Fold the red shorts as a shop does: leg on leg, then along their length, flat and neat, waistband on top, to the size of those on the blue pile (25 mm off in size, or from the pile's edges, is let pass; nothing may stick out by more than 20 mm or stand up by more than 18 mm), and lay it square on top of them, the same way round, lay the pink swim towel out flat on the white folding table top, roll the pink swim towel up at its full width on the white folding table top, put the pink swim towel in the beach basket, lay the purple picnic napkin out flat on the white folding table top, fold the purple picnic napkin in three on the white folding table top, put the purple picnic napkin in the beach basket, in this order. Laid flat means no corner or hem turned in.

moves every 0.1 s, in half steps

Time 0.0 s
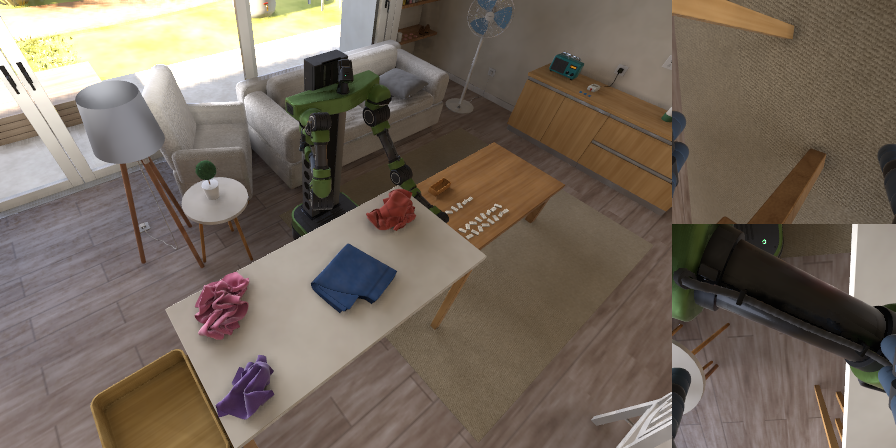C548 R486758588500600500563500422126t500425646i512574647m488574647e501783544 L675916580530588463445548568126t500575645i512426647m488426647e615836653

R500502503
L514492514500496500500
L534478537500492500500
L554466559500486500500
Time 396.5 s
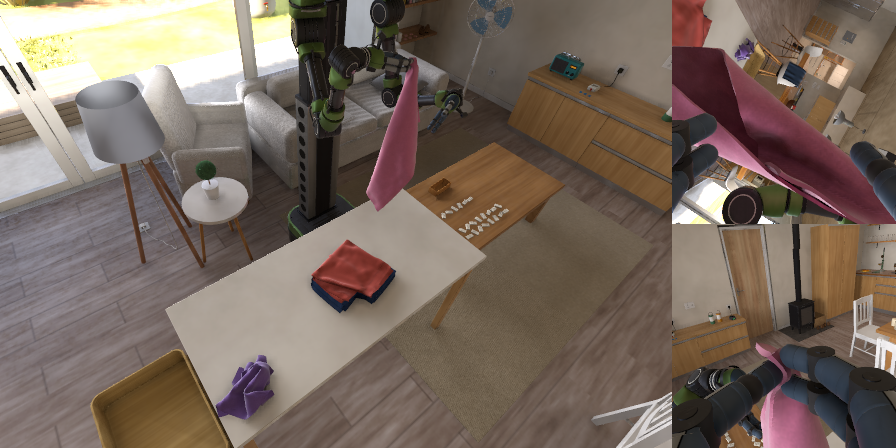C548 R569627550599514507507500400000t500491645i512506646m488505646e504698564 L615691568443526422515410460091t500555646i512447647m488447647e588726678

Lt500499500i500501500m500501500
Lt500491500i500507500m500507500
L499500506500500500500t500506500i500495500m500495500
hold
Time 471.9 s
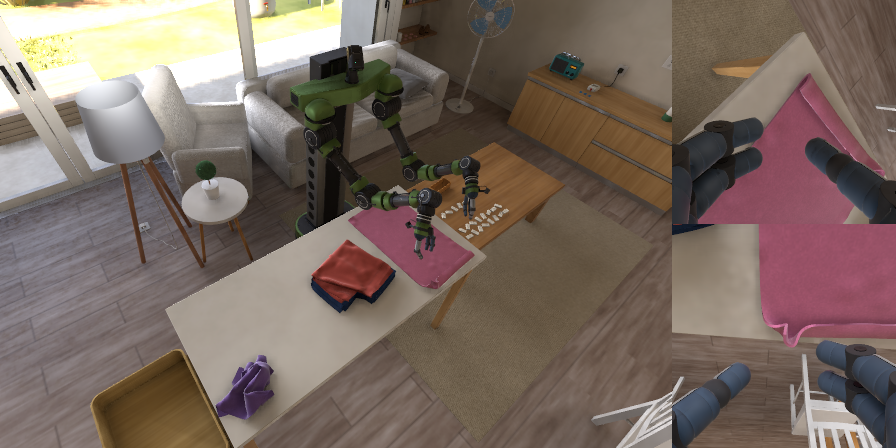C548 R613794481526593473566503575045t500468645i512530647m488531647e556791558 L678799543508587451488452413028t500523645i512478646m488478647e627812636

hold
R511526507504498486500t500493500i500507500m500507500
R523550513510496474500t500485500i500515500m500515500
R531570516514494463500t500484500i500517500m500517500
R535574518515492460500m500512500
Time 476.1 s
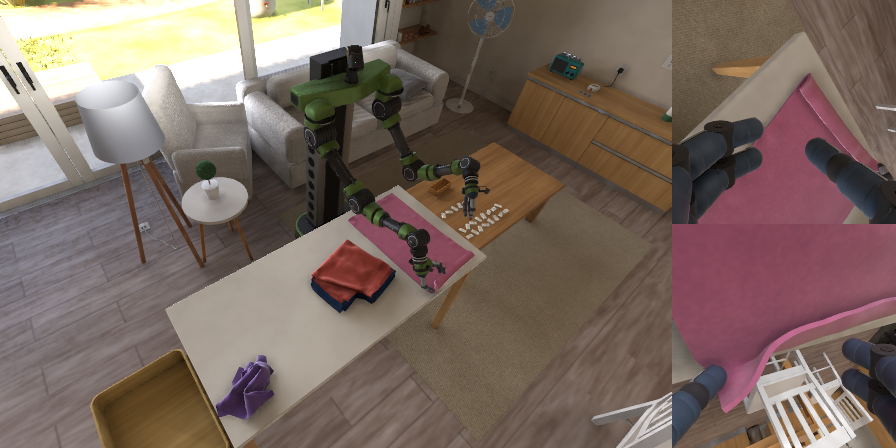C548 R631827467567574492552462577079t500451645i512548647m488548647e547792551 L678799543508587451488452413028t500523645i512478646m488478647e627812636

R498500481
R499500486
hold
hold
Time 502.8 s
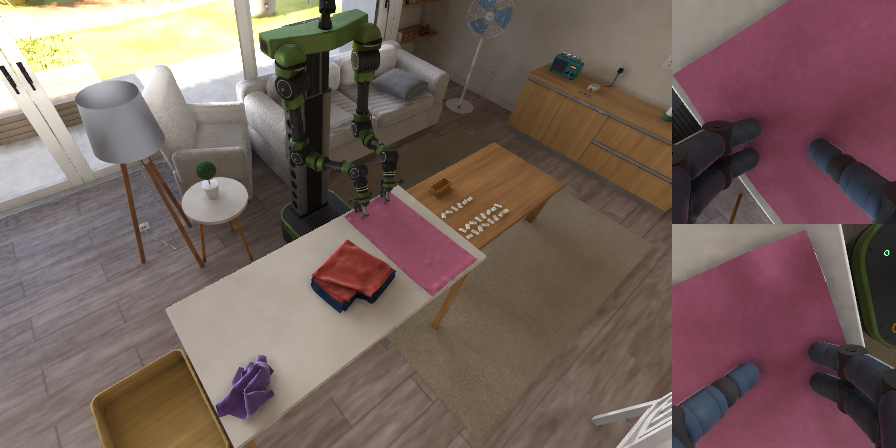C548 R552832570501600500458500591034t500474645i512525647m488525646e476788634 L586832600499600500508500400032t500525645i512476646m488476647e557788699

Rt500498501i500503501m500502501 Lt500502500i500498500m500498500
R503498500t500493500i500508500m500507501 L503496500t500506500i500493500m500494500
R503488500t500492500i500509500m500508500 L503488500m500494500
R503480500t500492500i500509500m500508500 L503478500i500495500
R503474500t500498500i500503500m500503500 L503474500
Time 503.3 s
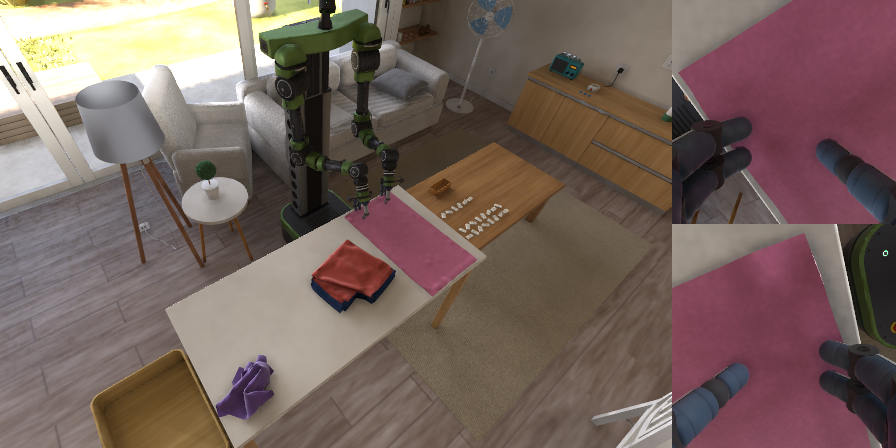C548 R552830570501600500458500591049t500466646i512533647m488533647e476788634 L586830600499600500508500400044t500531645i512470647m488470647e558788699

R497468510493498495500t500501500i500499500m500499500 L497470510493500495500
R486464521484498490500 L490464520481502489500
R476458534476498483500t500502500i500498500 L482462535475504484500
R471456541471498480500 L478458540468506482500
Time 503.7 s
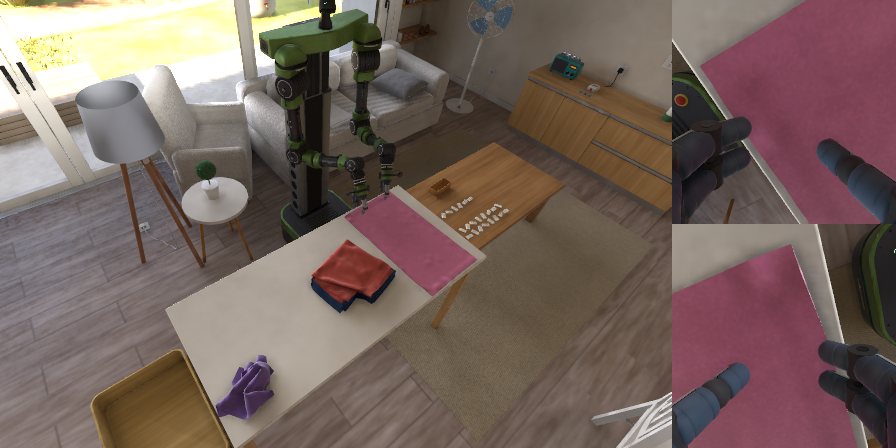C548 R550823574507599491458511590046t500468646i512532647m488531647e471789637 L584823603505599490507490401045t500531645i512470647m488470647e555789705

R471456541469496476500 L477458541467506480500
R473458539469496476500 L477458541467506480500
R473456539470496475500 L475458540467506480500
R471456541471496477500 L478458540467506480500
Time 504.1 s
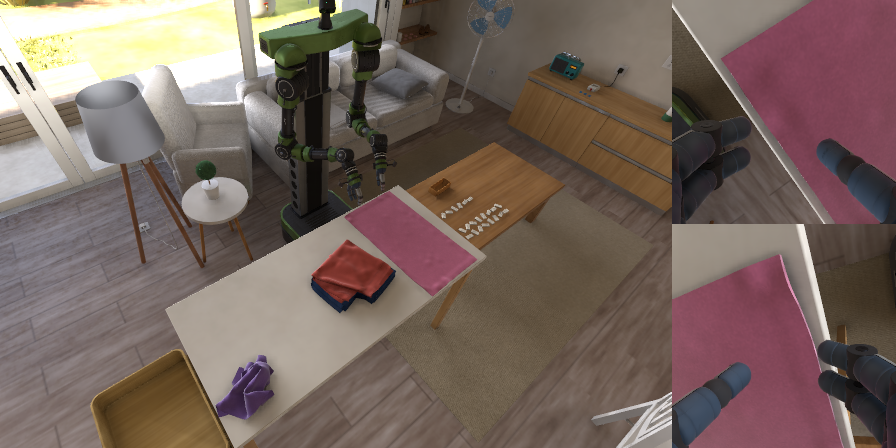C548 R545815580520595475459532586046t500468646i512531647m488531647e455788645 L580816609516595472502471404045t500531645i512470647m488470647e550788722

R478466533478498482500 L484468531475506484500
hold
hold
R504502502
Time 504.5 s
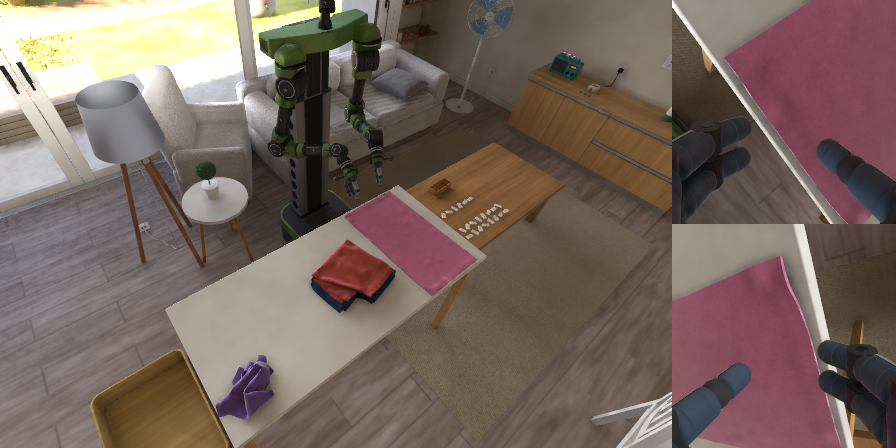C548 R542812583527591468461541582046t500468646i512531647m488531647e446786648 L578812612520591463498463407045t500531645i512470647m488470647e547786732

hold
hold
hold
L507504502
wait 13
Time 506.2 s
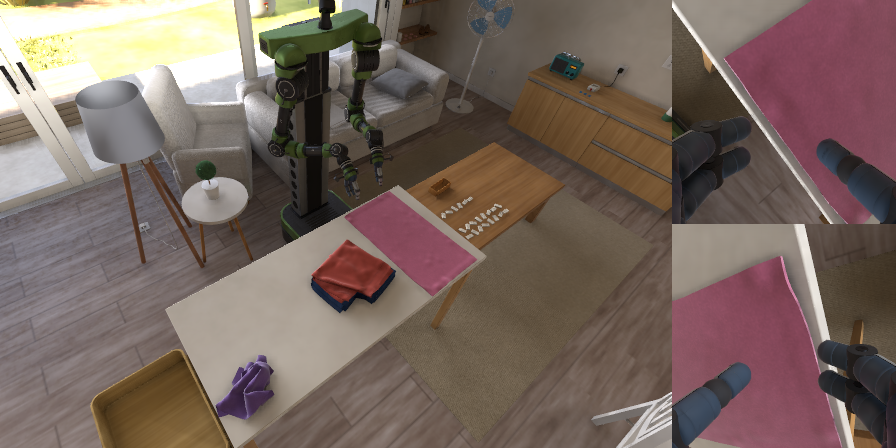C548 R542812583527591468461541582046t500468646i512531647m488531647e446786648 L578812612520591463498463407045t500531645i512470647m488470647e547786732

R506526501493498501500t500494500i500505500m500505500 L510526500494500505500t500506500i500494500m500494500
R506546501487498500500t500490500i500510500m500510500 L516546498487500510500t500511500i500489500m500489500
R506564501484498500500t500490500 L523566500481500515500i500490500m500490500
R507570499482498499500 L524570501480500516500
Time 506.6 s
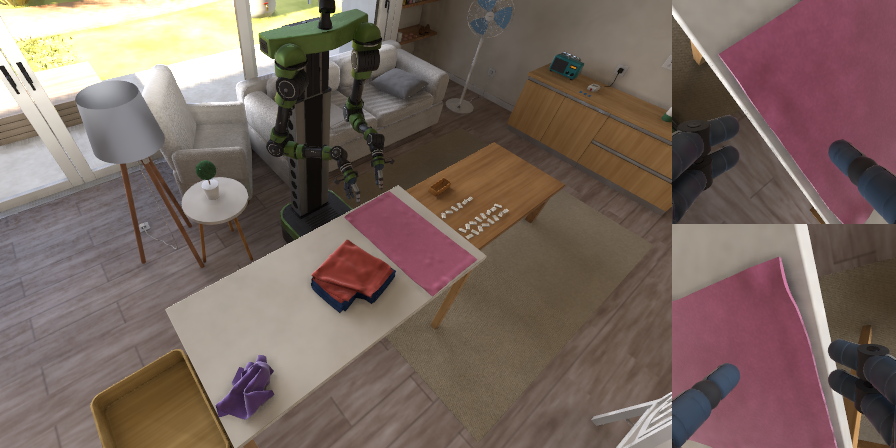C548 R543818582527588462460546579063t500459646i512539647m488539647e444785648 L579818611515589457500456410063t500541645i512461647m488461647e545785733

R507570499482500499500 L525572503481498518500
R507570499482500499500 L524572501481498518500
R508570501482500499500 L524572501481498518500
R508568501484498500500 L521572501480498516500
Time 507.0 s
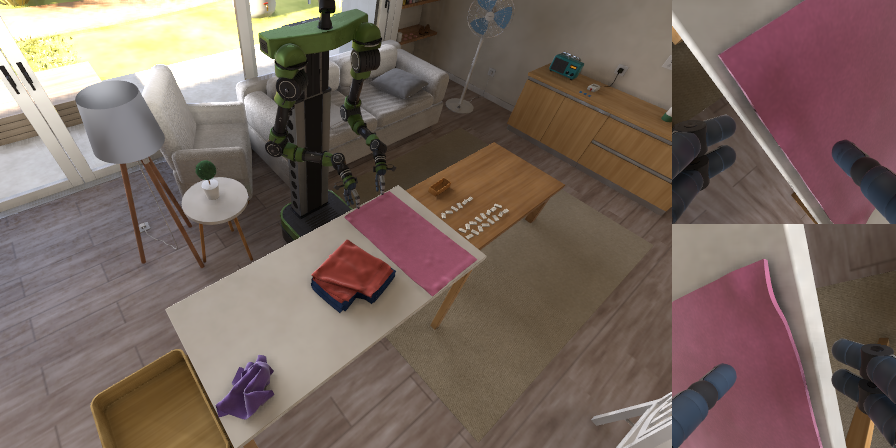C548 R544828582527584453461554574066t500458646i512541647m488541647e442785647 L581829610507585447505447415066t500542645i512459647m488459647e542785734

R508556501489498499500 L518560501
R504544499 L512548503
R503534500 L510536503497500502500
R503528500 L505532503
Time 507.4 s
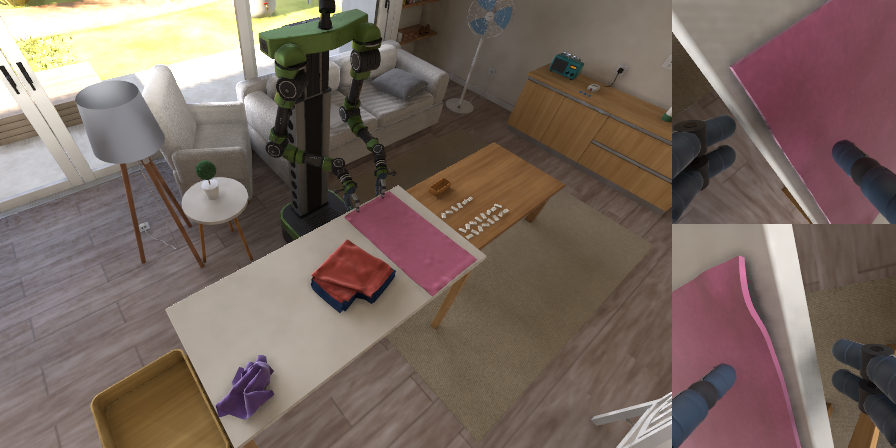C548 R544835582528582450460557572066t500458646i512541647m488541647e442785646 L583835610505582443507443418066t500542645i512459647m488459647e541785732

R503526500 L507530502
R503526500 L505530503
L507524502
R503512500
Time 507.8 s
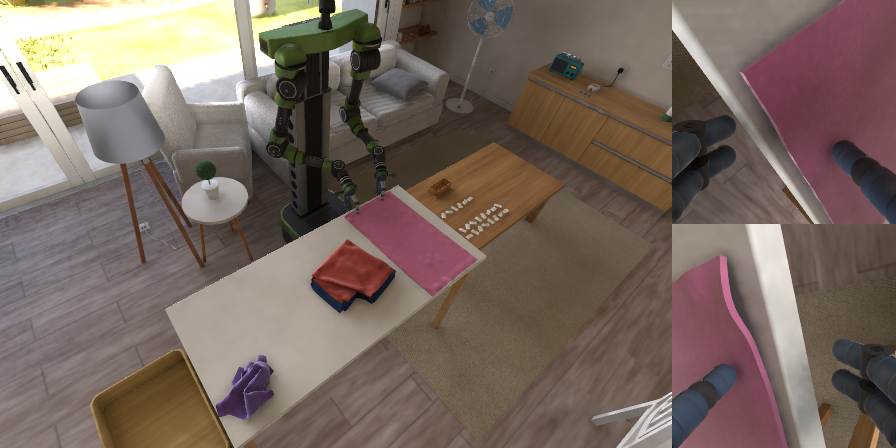C548 R544838582528582450461557572066t500458646i512541647m488541647e443785646 L583838610505582443507443418066t500542645i512459647m488459647e541785732

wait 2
L505508503
hold
L505510503
R503504500 L505512503
R500506503 L502512506
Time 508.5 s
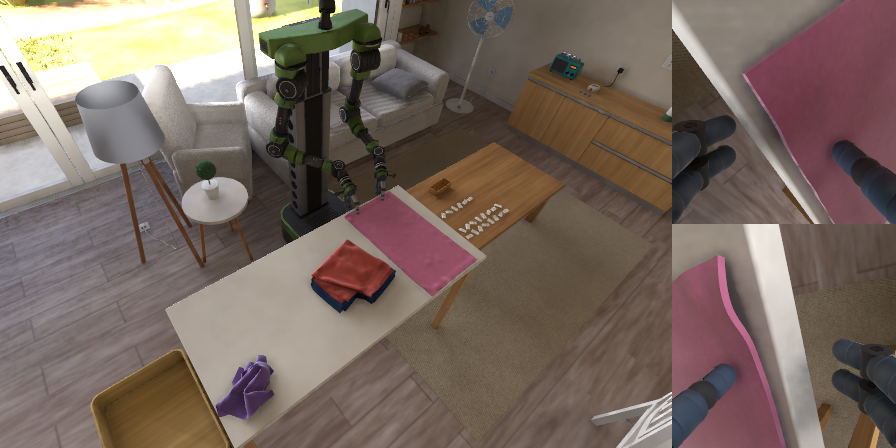C548 R544839582528582450461557572066t500458646i512541647m488541647e443785646 L583839610505582443507443418066t500542645i512459647m488459647e541785731

R495506509 L497512512
R490506516 L492510519
R488504520 L490510523t500499500
R486502521t500501500 L489510524
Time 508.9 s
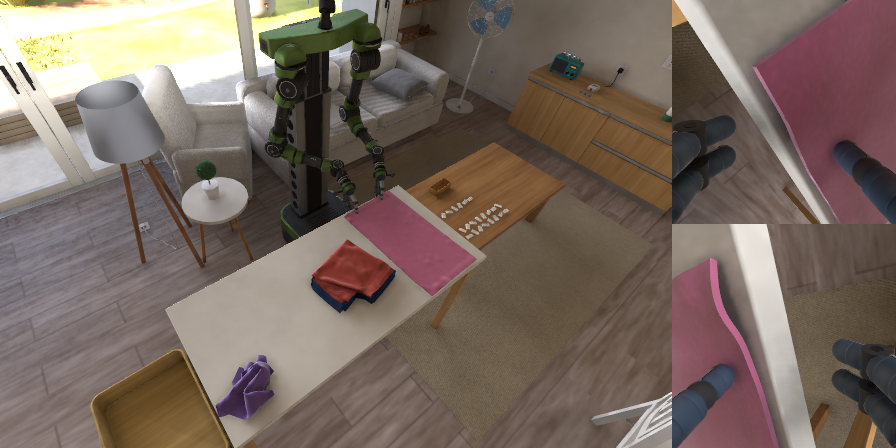C548 R542839584528582450461557572067t500457646i512541647m488541647e441785646 L581839612505582443507443418067t500543645i512459647m488459647e540784733

R486502521 L488510527
R486502521 L489510524t500498500
R486504521t500502500 L489510524
R489504519 L492510522
